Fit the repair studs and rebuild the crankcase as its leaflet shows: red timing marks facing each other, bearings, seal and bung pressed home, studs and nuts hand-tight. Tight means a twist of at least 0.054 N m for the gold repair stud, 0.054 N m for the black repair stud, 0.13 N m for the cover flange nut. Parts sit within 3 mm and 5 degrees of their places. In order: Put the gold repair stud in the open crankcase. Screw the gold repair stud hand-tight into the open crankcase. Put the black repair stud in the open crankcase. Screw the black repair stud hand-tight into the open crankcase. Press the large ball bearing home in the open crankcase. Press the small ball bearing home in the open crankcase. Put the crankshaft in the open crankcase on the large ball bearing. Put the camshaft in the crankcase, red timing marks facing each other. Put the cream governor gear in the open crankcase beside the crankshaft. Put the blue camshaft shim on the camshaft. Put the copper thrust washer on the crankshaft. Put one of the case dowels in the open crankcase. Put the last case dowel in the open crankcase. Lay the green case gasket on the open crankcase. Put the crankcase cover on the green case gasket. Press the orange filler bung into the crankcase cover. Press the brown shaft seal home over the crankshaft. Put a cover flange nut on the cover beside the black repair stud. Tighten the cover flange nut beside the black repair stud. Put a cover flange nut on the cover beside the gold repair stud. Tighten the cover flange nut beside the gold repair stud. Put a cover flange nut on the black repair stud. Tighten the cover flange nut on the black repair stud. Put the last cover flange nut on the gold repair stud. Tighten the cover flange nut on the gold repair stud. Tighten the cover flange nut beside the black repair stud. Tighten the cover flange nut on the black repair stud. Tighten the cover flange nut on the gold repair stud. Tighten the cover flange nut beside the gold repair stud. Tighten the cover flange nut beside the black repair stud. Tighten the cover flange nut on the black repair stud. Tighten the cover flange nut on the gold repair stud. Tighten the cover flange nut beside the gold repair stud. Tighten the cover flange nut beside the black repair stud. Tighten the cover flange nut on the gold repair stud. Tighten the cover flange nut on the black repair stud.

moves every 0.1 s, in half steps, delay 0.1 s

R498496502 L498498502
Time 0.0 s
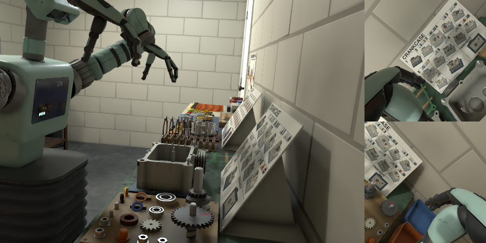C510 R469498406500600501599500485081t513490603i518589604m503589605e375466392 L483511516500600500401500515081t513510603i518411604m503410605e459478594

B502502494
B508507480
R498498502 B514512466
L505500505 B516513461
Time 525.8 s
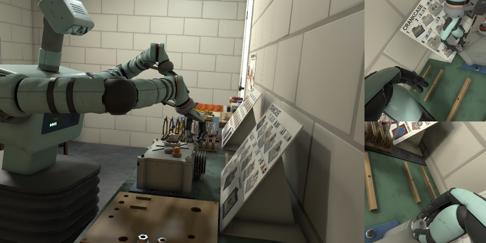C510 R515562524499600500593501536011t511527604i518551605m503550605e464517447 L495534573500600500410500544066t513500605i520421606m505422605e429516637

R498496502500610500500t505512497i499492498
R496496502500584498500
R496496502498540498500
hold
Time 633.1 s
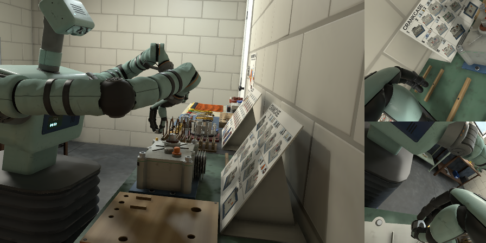C510 R484553516499600499423499564012t513527605i518551604m503551606e463520440 L495534573500600500410500544066t513500605i520421606m505422605e429516637

R490510561500468498500e491512597
R494514530500484498500e492516557
R497516508
R496510498500500498500i499500500
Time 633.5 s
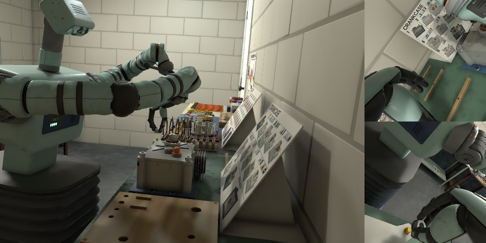C510 R483556527499600499412499547012t513527605i518551604m503551606e463523461 L495534573500600500410500544066t513500605i520421606m505422605e429516637

R498502496500500498500t499505498
hold
hold
hold
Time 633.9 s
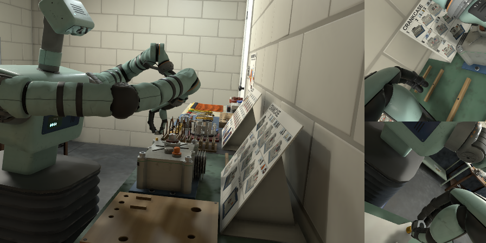C510 R483557527500600499412500547012t513527604i517552605m503551606e463524461 L495534573500600500410500544066t513500605i520421606m505422605e429516637

R498502496
R498506494
R498508494
R498508496
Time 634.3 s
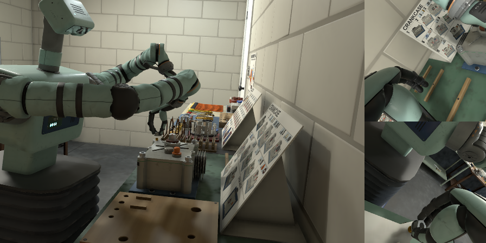C510 R483559527500600499412500547012t513527604i517552605m503551606e463525461 L495534573500600500410500544066t513500605i520421606m505422605e429516637

R496506498
R496504498
R496504498
R498506498
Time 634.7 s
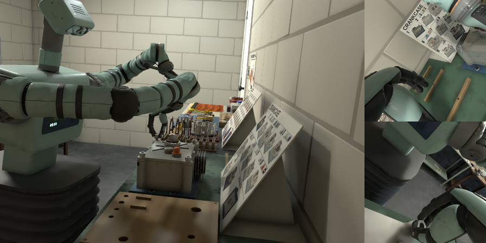C510 R483561527500600499412500547012t513527604i517552605m503551606e463526460 L495534573500600500410500544066t513500605i520421606m505422605e429516637

hold
R498496498
Rt499505499i500498500
hold
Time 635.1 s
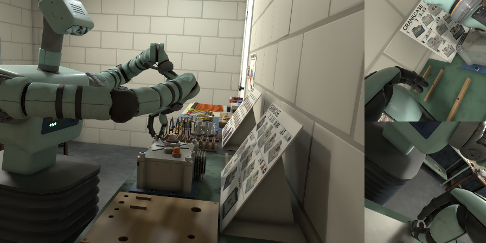C510 R483561527500600499412500547012t513527604i517552605m503551606e463527460 L495534573500600500410500544066t513500605i520421606m505422605e429516637

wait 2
R498498498
hold
Rt499506499e498510506
Re497522508
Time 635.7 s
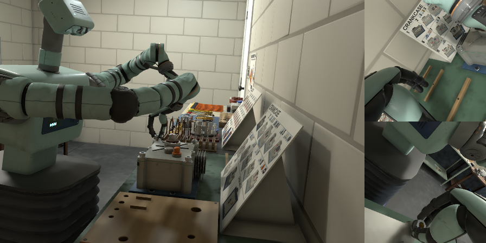C510 R483561527500600499412500547012t513528604i517552605m503551606e463527460 L495534573500600500410500544066t513500605i520421606m505422605e429516637

R498498498502514498500
R496498498500556498500t498507498i500497499m501494497
R494498498500592500500i500496499
R496498500502606500500t499508497
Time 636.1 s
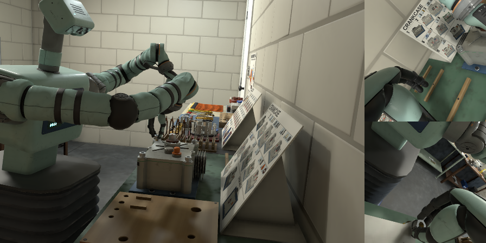C510 R483561527501600499423501563012t512528605i517552605m503552606e463532455 L495534573500600500410500544066t513500605i520421606m505422605e429516637

R496498500502608500500i500497499
R496498502502608500500
R496498502504608500500t501508498e497478450
R496496500504608500500
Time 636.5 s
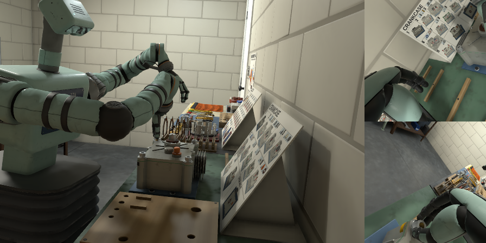C510 R482561527500600498494502600012t511527604i518551605m504552606e463533438 L495534573500600500410500544066t513500605i520421606m505422605e429516637

R496496500502606500500
R496498502502606500500e504436524
R498496502502608500500
R498496500500608500500
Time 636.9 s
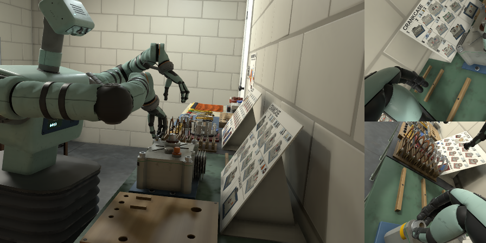C510 R482561528499600500569500572011t511527605i518551605m504552606e463521436 L495534573500600500410500544066t513500605i520421606m505422605e429516637

R498498500500608500500
R498498500500608500500
R498496500498596498500
R496496500498554498500
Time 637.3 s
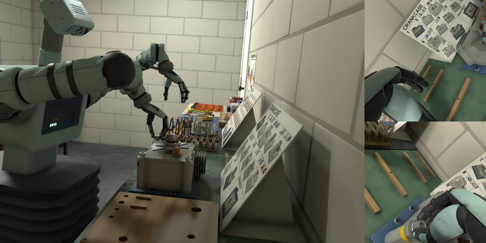C510 R483561528499600502600501498011t511528605i518551605m504552606e461502454 L495534573500600500410500544066t513500605i520421606m505422605e429516637

R496496498t503508498
hold
Rt503507498i500499499
Rt501506499i500499500
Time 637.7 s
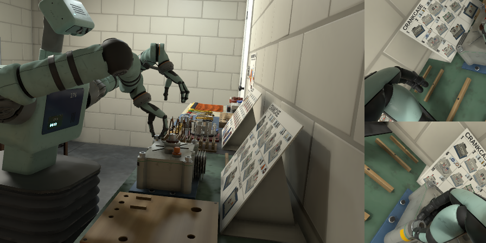C510 R483561528501600501597500475011t512528605i518551605m504552606e458497461 L495534573500600500410500544066t513500605i520421606m505422605e429516637

hold
R496496500500502500500
Rt501507498i499498499
Ri499497499
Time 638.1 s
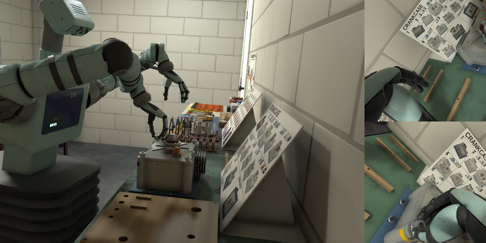C510 R483561528501600501597500475012t512528605i518552605m504552606e458496462 L495534573500600500410500544066t513500605i520421606m505422605e429516637

Rt501508497m500493497
Ri500497499
Rt501507498m500494498
R496496498500498500500t501503500i500499500m500497499
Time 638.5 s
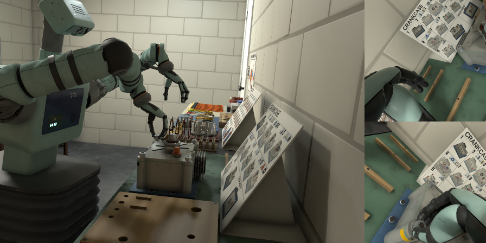C510 R483561528501600501597500474011t512528604i517552605m504552606e458496462 L495534573500600500410500544066t513500605i520421606m505422605e429516637

Rt500500501i500501500m501500500
R496496500500496500500t500499500i500501500m500501500
R496496500500494500500t500498500i500502500m500502500
R496498498500466500500t500497500i500502500m500502500
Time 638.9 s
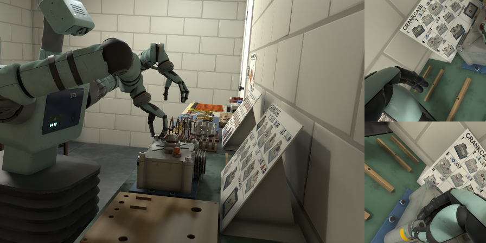C510 R482561528500600501597500476014t512527605i517553605m504554606e458497461 L495534573500600500410500544066t513500605i520421606m505422605e429516637

R496500496500430500500t500496500i500504500m500503499e527562428
R496502494500408500500t500492500i500507500m500506499
R496502494500400500500t500494499i500505500
R498502494500396500500m500503499
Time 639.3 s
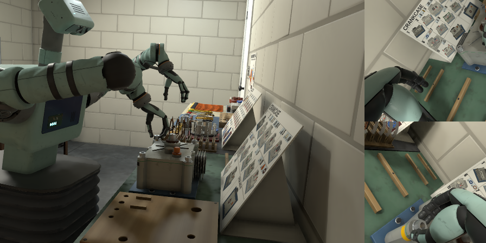C510 R482561528500600501598500522021t512523605i517557605m504557606e462508448 L495534573500600500410501544066t513500605i520421606m505422605e429515637

R498500496500396500500e502590438
R498498498502396500500m500499500
R498498498502396500500
R498496498500396500500
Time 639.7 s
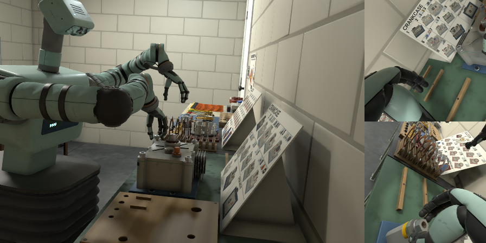C510 R482562527500600500553501585028t512519604i517560605m504560605e463526434 L495534573500600500410500544066t513500605i520421606m505422605e429516637

R498496498500396502500
R498498498500394502500e502532554
R498498500502394500500
R498496500500396500500
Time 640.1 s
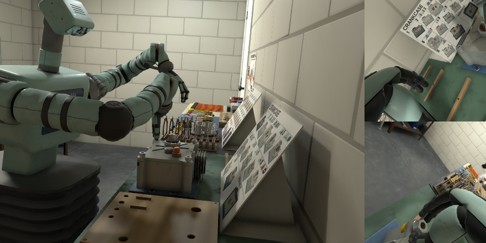C510 R482562527500600499475501597028t512519604i517560605m504560605e463534440 L495534573500600500410500544066t513500605i520421606m505422605e429516637

R498496498498398500500
R498496498500426500500
R498496500500470498500
R498496498498494498500
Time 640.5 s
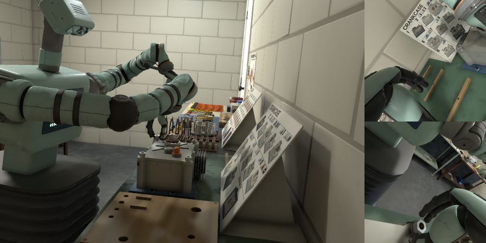C510 R482562527499600501418499558028t512519604i517560605m504560605e463531457 L495534573500600500410500544066t513500605i520421606m505422605e429516637

hold
hold
R496498498m500499500
Rt500504500i500496500m500495500
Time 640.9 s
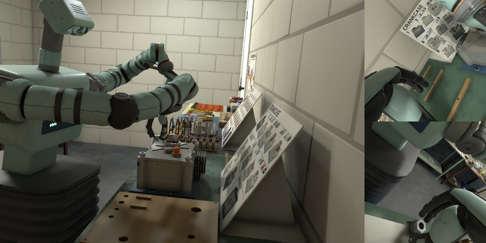C510 R482562527500600500417500556028t512519604i517560605m504560605e463530458 L495534573500600500410500544066t513500605i520421606m505422605e429516637

hold
Ri500496500m500495500
Rt500503500i500496500m500495500
Rt500503500i500496500m500495500
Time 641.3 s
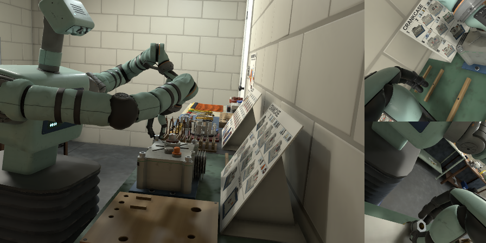C510 R482562527500600500417500556021t512523604i517556605m504555605e463530458 L495534573500600500410500544066t513500605i520421606m505422605e429516637

Rt500503500i500496500m500495500
Rt500503500i500496500m500495500
Rt500498500i500496500m500500499
Ri500496500e498508506
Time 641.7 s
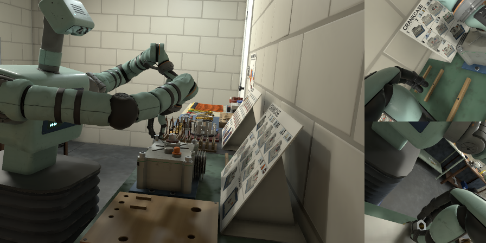C510 R482562527500600500417500556014t512524604i517552605m504551606e463530458 L495534573500600500410500544066t513500605i520421606m505422605e429516637

Rt500503500i500499500m500497499e497520510
R498498498500508500500t501509498i500497498m500495499
R498498498500546500500
R498498498500586500500t501507498m500497499
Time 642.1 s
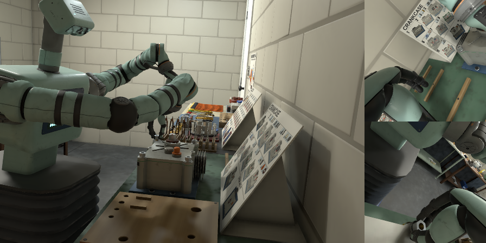C510 R482562527500600500418500558013t512524605i518550605m504549605e463533458 L495534573500600500410500544066t513500605i520421606m505422605e429516637

R496498496500604500500t501507498i500497499e497534420
R496498496502610500500t501508498i500496499m500496498
R496498498502610500500t502509498i500495499m500495498
R494498498502608500500t503510497i499494498m500494497e499480454
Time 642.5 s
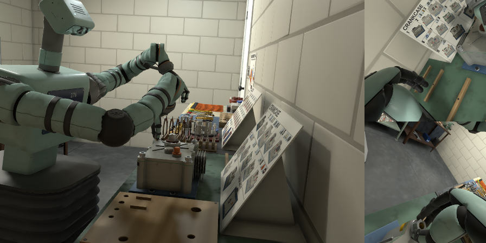C510 R482562527500600499489501599012t511525604i518550605m503550606e462538438 L495534573500600500410500544066t513500605i520421606m505422605e429516637

R494498498502608500500t503511497i499493498m501493497
R494498500502608500500e506452500
R494498500500606500500
R494498500500608500500
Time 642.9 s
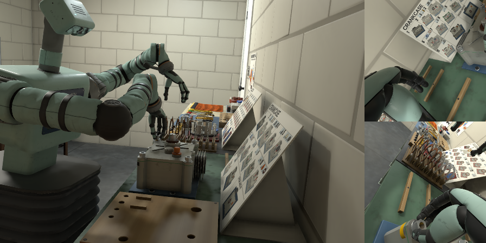C510 R482562528500600500558500582012t511526604i517550605m504551605e463531436 L495534573500600500410500544066t513500605i520421606m505422605e429516637

R494498500502608500500
R494498500502608500500
R494498500500608500500
R494498500498602500500
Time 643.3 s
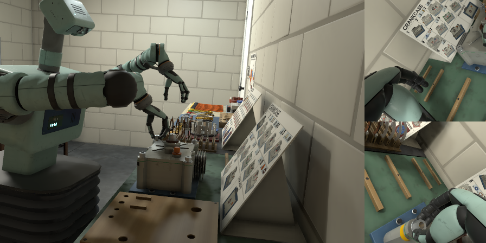C510 R483562528500600502599500513012t511526604i517550605m504551606e463512449 L495534573500600500410500544066t513500605i520421606m505422605e429516637

R494498500498564500500
R494498500500522498500
R494498500
Rt504509497m500491496
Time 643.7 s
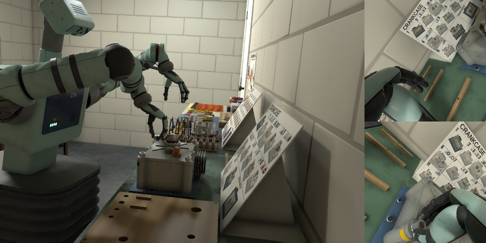C510 R483562528501600501594499465012t511527604i517551605m504551606e459500463 L495534573500600500410500544066t513500605i520421606m505422605e429516637

R496496498500500500500
hold
hold
hold
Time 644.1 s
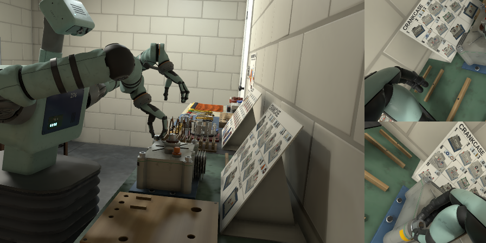C510 R483562527501600501594499465012t512526604i517551605m504551606e459500463 L495534573500600500410500544066t513500605i520421606m505422605e429516637

R496498500t502508498i500494498m500493497
R494498502500496502500t501503499i500497499m500497499
R494498502498494502500t500499500i500501500m500501500
R494498500500488502500i500501500m500501500
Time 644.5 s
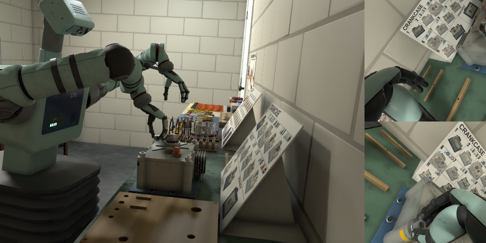C510 R483562528501600501594500467013t512526604i518551605m503551606e459500463 L495534573500600500410500544066t513500605i520421606m505422605e429516637

R494498500500454500500t500498500i500501500m500502500
R496498500500418500500t500497500i500501500m500502500
R496498498500400500500t500495500i500504499m501504499
R496498496500394500500t500495500i500507499m501508499
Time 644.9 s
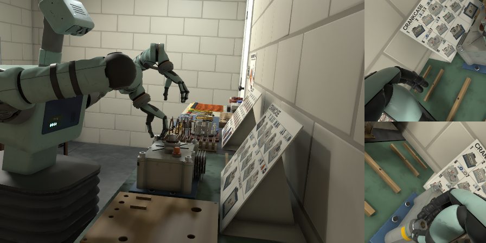C510 R482562528500600501600500500017t512524604i518554606m503554606e462508453 L495534573500600500410501544066t513500605i520421606m505422605e429516637

R498500496500392500500i500506500m501508499e503604424
R498500496500392500500t500498501i500503501m500504500
R498498496500392500500m499500500
R500498498502392500500i500499500m500498500
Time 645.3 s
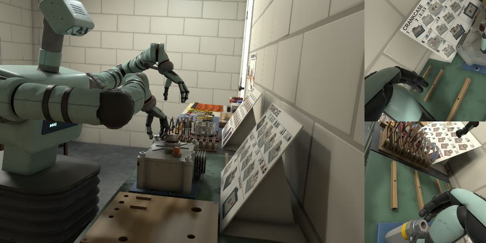C510 R482562528499600499569501573029t512520604i518560605m504562605e463528437 L495534573500600500410500544066t513500605i520421606m505422605e429516637

R500498498502390500500e495552512
R498496498502390500500
R498496498500392500500
R500498498500392500500
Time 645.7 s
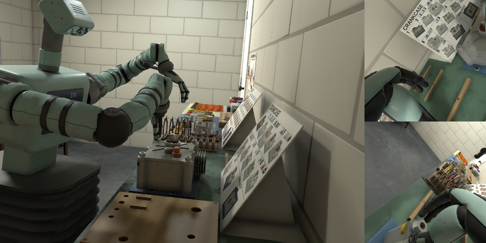C510 R482562527500600500492500600028t512519605i518559605m504560605e462538439 L495534573500600500410500544066t513500605i520421606m505422605e429516637

R498498498500392500500
R498496498500400500500
R498496498500438500500
R496496498498480498500
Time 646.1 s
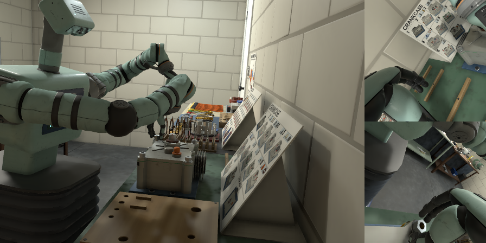C510 R482562527499600501422499563028t512519605i518559605m504560605e463533455 L495534573500600500410500544066t513500605i520421606m505422605e429516637

hold
hold
hold
hold
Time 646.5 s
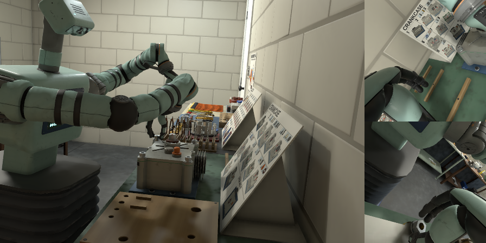C510 R482562527500600500417500556028t512519605i518559605m504560605e463532458 L495534573500600500410500544066t513500605i520421606m505422605e429516637

R498498500
R500498498
hold
hold
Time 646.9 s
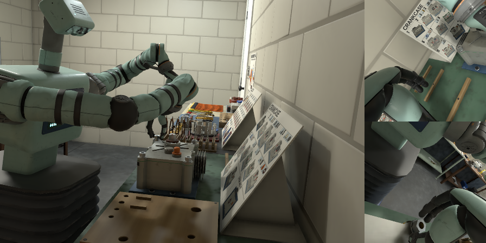C510 R483562527500600500417500556028t512519605i518559605m504560605e463532458 L495534573500600500410500544066t513500605i520421606m505422605e429516637

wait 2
Rt501506500i500495500m500495500
hold
Rt500506500i500495500
Rt500505500i500495500m500495500
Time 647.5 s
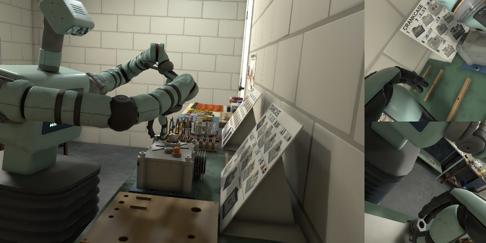C510 R483562527500600500417500556021t513523605i518556605m504556605e463532458 L495534573500600500410500544066t513500605i520421606m505422605e429516637

Rt500505500i500495500m500495500
Rt500501500i500494500
R496498498500524500500i500500499m500495500
R496498498500568500500t500506499i500497499m500499500
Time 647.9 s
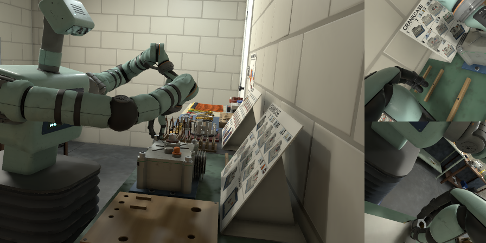C510 R483562527500600500417500556014t513526605i518552606m504552605e463532458 L495534573500600500410500544066t513500605i520421606m505422605e429516637

R496498498500598500500t501512497i500495498m500499499e499536420
R498498498502608500500t502516495i499491498m500498498
R498498498502608500500m500496498
R496498500502608500500t504514495i499491497m500495498e496488444
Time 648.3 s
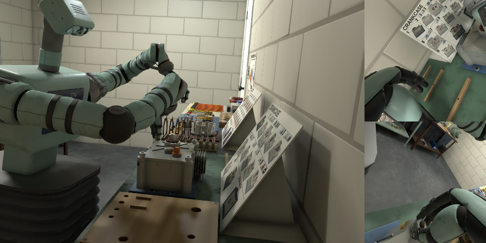C510 R483562527500600499469501595012t511527605i518551605m504552605e463537443 L495534573500600500410500544066t513500605i520421606m505422605e429516637

R496498500502608500500t504513496m500494498
R496498500502608500500
R496498500502608500500e505442514
R498496500502608500500
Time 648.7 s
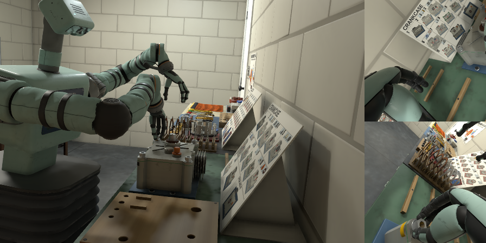C510 R482562527499600499548501587012t511527605i518551605m503552605e463530435 L495534573500600500410500544066t513500605i520421606m505422605e429516637

R498498500502608500500
R498498500500610500500
R498498500498610500500
R498498500498608498500
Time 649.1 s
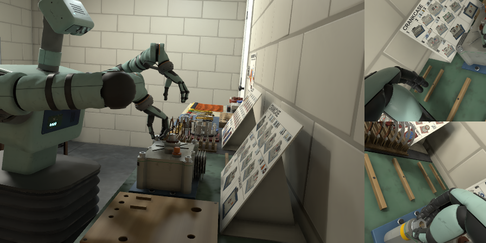C510 R483562527499600501597501523011t511527605i518551605m503551605e463513447 L495534573500600500410500544066t513500605i520421606m505422605e429516637

R498496500500584498500
R498496500500540498500t505514496
hold
hold
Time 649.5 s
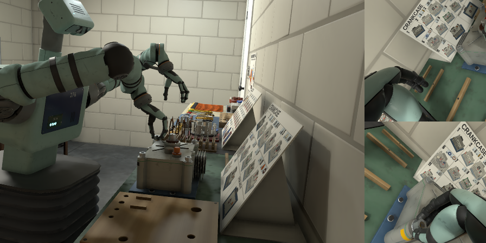C510 R483562528500600501594500465011t511527605i518551605m503551606e458499463 L495534573500600500410500544066t513500605i520421606m505422605e429515637

hold
Rt503507498i500496499m500498499
R498496500500498500500t499500500i500499500m500501500
R498496500500496500500t500499500i500501500
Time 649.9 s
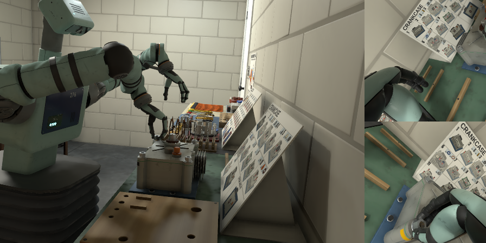C510 R483562528500600501594500465012t511527605i518551605m503551606e458499463 L495534573500600500410500544066t513500605i520421606m505422605e429516637

R496496500500488500500t500498500i500502500m500502500
R496498500500454500500t501498500i500502500m500503500e521544452
R496498498500418500500t500497500i500502500m500503500
R496498496500398500500t501493499i500507499m500507499
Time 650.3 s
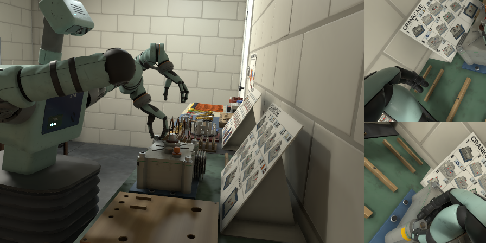C510 R482562528499600501600501490017t511524605i518554606m503554606e460503458 L495534573500600500410500544066t513500605i520421606m505422605e429516637

R498498496500392498500t501495500i500506500
R498498496502390498500m500504500
R498498496502390500500
R498498498500390500500
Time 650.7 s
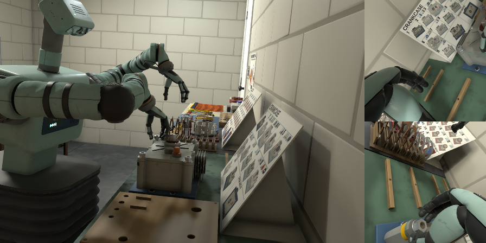C510 R482562527499600500575501567028t512519605i518560606m503560605e464523439 L495534573500600500410500544066t513500605i520421606m505422605e429516637

R498498498500390500500e493562490
R498498496502390500500
R498498496502392502500
R498496498500392502500
